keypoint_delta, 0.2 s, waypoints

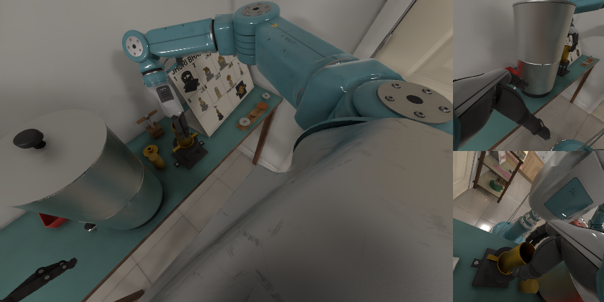R -150 397 343, -1 100 -2, 47 -1 -88, 63, tips 15 8 124, 22 86 126, 4 86 125. L -307 417 -74, 58 75 33, 50 0 -87, 96, tips 15 12 123, 21 -106 124, 4 -106 125. Base. Camera 569, 0 85 53, 100 0 0

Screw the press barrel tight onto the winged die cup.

R500500500474499472527501533t500500500i500500500m500500500 L500500500 B500500500
